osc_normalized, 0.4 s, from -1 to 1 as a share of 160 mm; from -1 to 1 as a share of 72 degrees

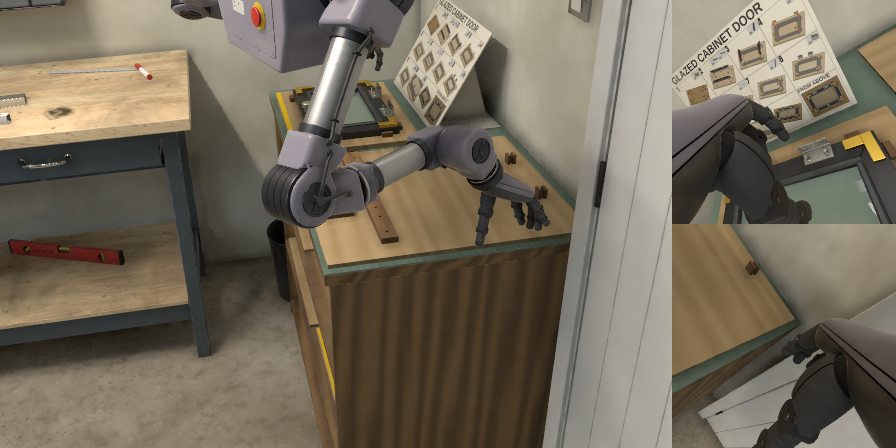R 257 -317 92, -1 -10 -100, 100 5 -2, 96, tips 15 -12 123, 26 105 124, 5 106 125, -16 106 122, -40 102 103. L 412 434 170, 0 1 -100, -100 8 0, 46, tips 15 -5 123, 24 -89 124, 5 -43 74, -11 -40 66, -27 -37 59. Base. Camera -613 -1240 843, 42 76 -51, 86 -50 -4

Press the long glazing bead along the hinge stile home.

[0.000, 0.000, 0.000, 0.000, 0.000, 0.000, -1.00, 0.000, 0.000, 0.000, 0.000, 0.000, 0.000, 0.000, 0.000, 0.000, 0.000, 0.000, 0.000, 0.000, 0.000, 0.000, -0.002, -0.002, 0.007, 0.000, 0.000, 0.000, 0.04, 0.000, 0.000, 0.000, 0.000, 0.000, 0.000, 0.000, 0.000, 0.000, 0.000, 0.000, 0.000, 0.000, 0.000, 0.000, 0.000, 0.000, 0.000]
